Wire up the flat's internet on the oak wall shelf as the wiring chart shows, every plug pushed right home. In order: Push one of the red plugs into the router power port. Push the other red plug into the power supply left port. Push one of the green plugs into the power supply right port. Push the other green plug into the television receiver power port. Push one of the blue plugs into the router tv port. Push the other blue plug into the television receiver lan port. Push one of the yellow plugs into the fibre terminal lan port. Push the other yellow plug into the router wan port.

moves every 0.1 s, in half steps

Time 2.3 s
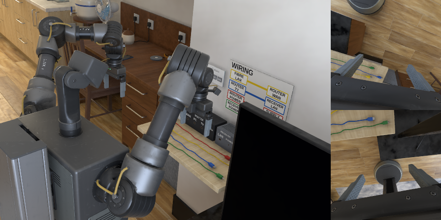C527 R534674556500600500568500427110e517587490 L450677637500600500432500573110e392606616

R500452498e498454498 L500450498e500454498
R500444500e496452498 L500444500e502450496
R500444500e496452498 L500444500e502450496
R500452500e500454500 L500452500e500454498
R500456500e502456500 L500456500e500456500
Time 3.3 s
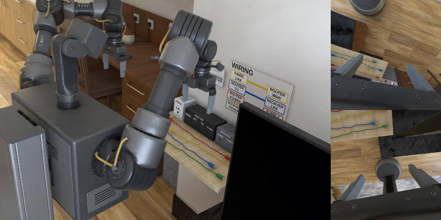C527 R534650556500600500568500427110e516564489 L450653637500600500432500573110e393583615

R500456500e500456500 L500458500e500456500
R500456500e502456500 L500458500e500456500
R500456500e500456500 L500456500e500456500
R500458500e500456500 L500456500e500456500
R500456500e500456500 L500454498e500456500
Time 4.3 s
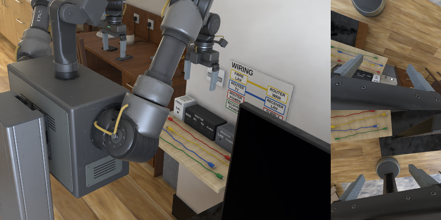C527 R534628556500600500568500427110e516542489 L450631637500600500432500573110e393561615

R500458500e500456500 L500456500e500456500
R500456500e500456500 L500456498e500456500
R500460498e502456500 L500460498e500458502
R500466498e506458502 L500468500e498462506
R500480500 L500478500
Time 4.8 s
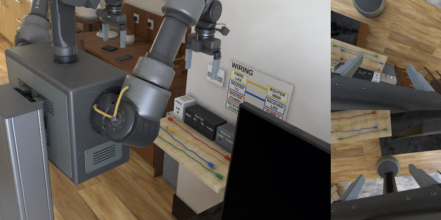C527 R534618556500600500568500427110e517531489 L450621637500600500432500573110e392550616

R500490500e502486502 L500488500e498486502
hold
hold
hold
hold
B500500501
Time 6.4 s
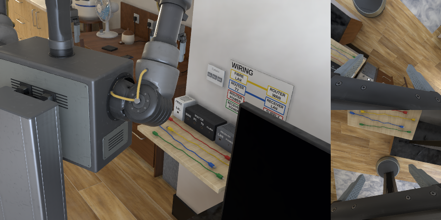C527 R505617587500600500588500452110e508529520 L400620637500600500412500548110e348549596

B500500578
B500500573
B500500567
B500500559
B500500549
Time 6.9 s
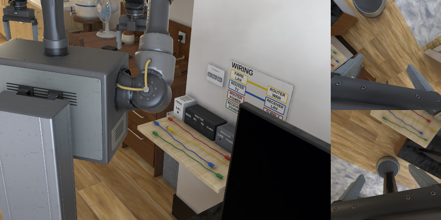C527 R471616605500600500598500479110e495529540 L356620623500600500402500521110e321549572

R506500498 B500500539
L504498500 B500500527
B500500514
R506500498 L506500502 B505500504
R506500498 B517500499
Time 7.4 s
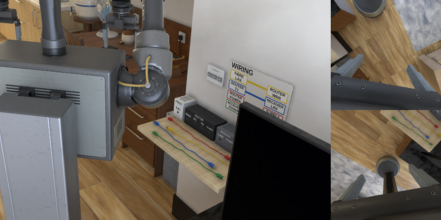C527 R460616608500600500599500488110e490529547 L344619616500600500401500513110e313549563

B533500499
B545500499
B550500500
B549500500
B540500500
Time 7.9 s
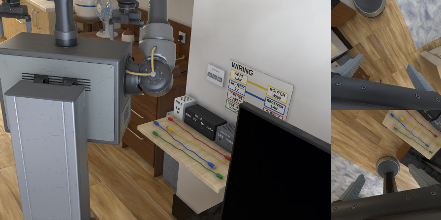C527 R464617632500600500599500488110e493529568 L348620640500600499401500513110e316549585

B525500500
L501490480 B509500499
B501500496
B499500490
B499500484
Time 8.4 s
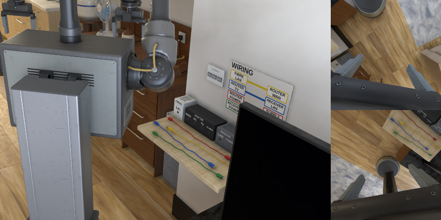C527 R466616635500600500599500487110e495529573 L350619645500600500401500514110e318548593

B500500477
B500500472
R507506514 L505506514 B500500466
B500500461
B500500456
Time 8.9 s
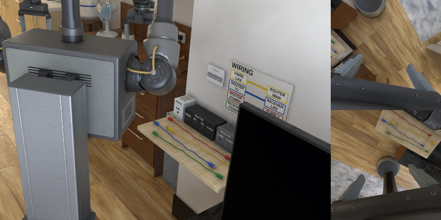C527 R481617633500600499597500476110e502529566 L366620655500600499403500525110e328549605

L501494488 B500500452
L502498498 B500500446
B500500442
R504504506 B500500437
L504500500 B500500433
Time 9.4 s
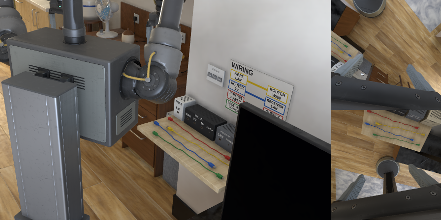C527 R501616621500600500591500459110e511529550 L392620663500600500409500541110e350548623

B500500429
B500500426
B500500424
R500500500 B500500420
B500500418
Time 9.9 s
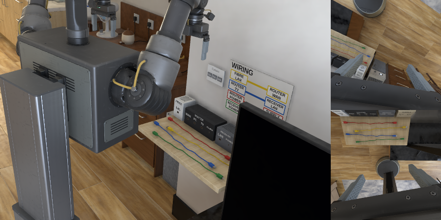C527 R528616597500600500577500436110e520529526 L435619667500600500424500564110e384548641

L502500500 B500500417
B500500414
L500498496 B500500412
B500500412
B500500412
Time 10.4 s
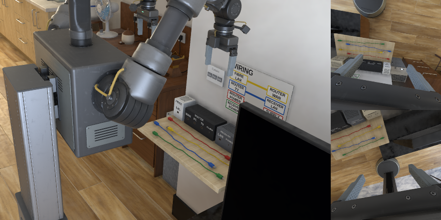C527 R552617558500600500550500414110e520529498 L489619656500600500450500587110e427548649

B500500411
B500500413
B500500413
B500500414
B500500416
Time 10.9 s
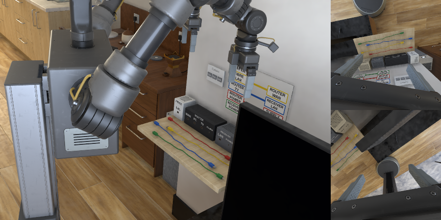C527 R561617521500600500523500403110e512529469 L528620633500600500477500597110e472548642

B500500418
B500500421
B500500424
B500500427
B500500430
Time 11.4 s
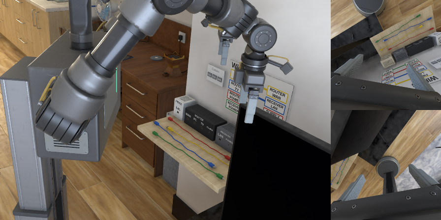C527 R558617479500600500492500400110e497529448 L562620595500600500509500600110e508548625

B500500433
B500500438
B500500443
L498500504 B500500447
B500500451
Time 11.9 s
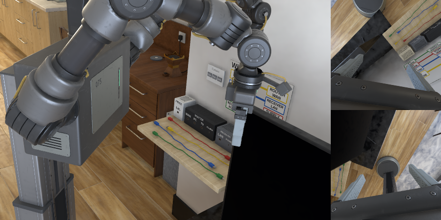C527 R548617451500600500469500405110e481529434 L578620564500600500531500595110e531548604

B500500458
R500500502 B500500463
B500500468
B500500473
R500498502 B500500480
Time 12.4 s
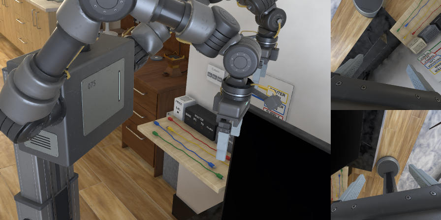C527 R539617436500600500457500410110e471529428 L584620544500600500543500590110e543548590

B500500486
R500498504 L500500504 B500500491
hold
R500500502
hold
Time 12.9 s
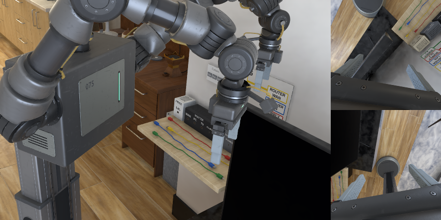C527 R537616433500600500454500411110e468529427 L584620539500600500546500589110e545549587

hold
hold
L487506509500500502500e491498513
L475514521498500504500e484496531
L462524532496502506500
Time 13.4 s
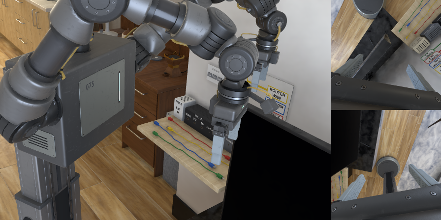C527 R537616433500600500454500411110e468529427 L581621542498600500546501589110e544548590

L452536537494504506500
L441550541494504508500
L435560540493506510500
L438564536491508510500e492552570
L442564531491508510500
